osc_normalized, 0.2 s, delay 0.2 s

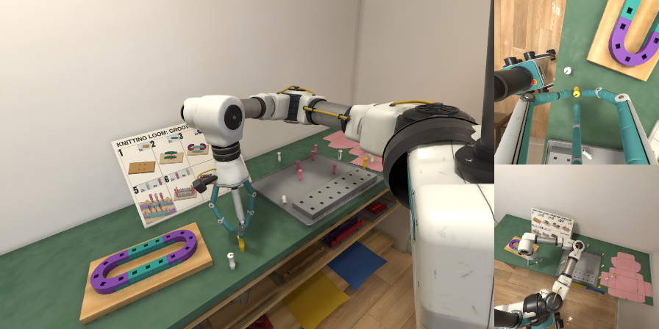R 433 -66 877, 0 0 -100, 71 -71 0, 26, tips 0 -20 199, 17 10 200, -17 10 199. Base. Camera 159 288 1271, 48 -76 -44, -87 -49 -11

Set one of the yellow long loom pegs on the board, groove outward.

[0.002, 0.000, -0.075, 0.000, 0.000, 0.000, 0.72, 0.000, 0.014, 0.000, -0.010, -0.008, 0.002, 0.008, -0.008, -0.001, 0.000, 0.000, 0.000]
